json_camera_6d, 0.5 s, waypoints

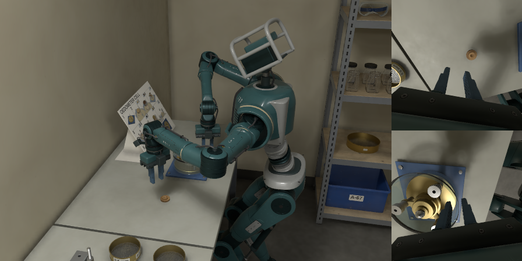R 55 88 1834, 0 90 44, 100 -4 8, 22. L -151 184 1535, 1 90 44, 72 -31 62, 31. Base. Camera 989, -1 -89 -45
{"right": {"position": [0.055, 0.088, 1.834], "rotation": [-0.088, -0.437, 0.895, 0.996, -0.042, 0.077], "gripper": 0.022}, "left": {"position": [-0.151, 0.184, 1.535], "rotation": [-0.691, -0.312, 0.652, 0.722, -0.314, 0.616], "gripper": 0.031}, "base": [0.000, 0.000, 0.000]}

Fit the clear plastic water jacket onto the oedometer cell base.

{"right": {"position": [0.045, -0.003, 1.873], "rotation": [-0.092, -0.440, 0.893, 0.996, -0.044, 0.082], "gripper": 0.070}, "left": {"position": [-0.151, 0.184, 1.535], "rotation": [-0.684, -0.315, 0.658, 0.730, -0.316, 0.606], "gripper": 0.031}, "base": [-0.001, 0.000, 0.001]}
